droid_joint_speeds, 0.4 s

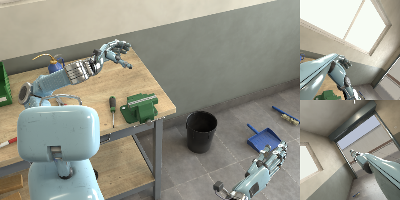R joints 31 30 1 120 50 -50 67, 579 -75 316, 15 96 -25, 97 -9 24, 53, tips 61 138 63, 29 203 89, 5 212 100, -19 203 93, -43 171 85. L joints -20 81 74 142 54 -94 129, 376 439 435, 89 -27 -38, -30 -96 -1, 108, tips 16 -23 126, 25 -155 127, 7 -155 127, -11 -156 122, -28 -156 103. Torso joints 421. Camera 43 -554 1116, 30 69 -66, 92 -40 -1

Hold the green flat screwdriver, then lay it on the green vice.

[0.00, 0.00, 0.00, 0.00, 0.00, 0.00, 0.00, 1.00, -0.058, -0.043, 0.047, 0.004, -0.080, 0.079, 0.002, -0.336, -0.104, 0.022, -0.348, -0.080, 0.055, -0.287, -0.044, 0.00, 0.00, 0.00, 0.00, 0.00, 0.00, 0.00, 0.00, 0.000, 0.000, 0.000, 0.000, 0.000, 0.000, 0.000, 0.000, 0.000, 0.000, 0.000, 0.000, 0.000, 0.000, 0.000, 0.000]
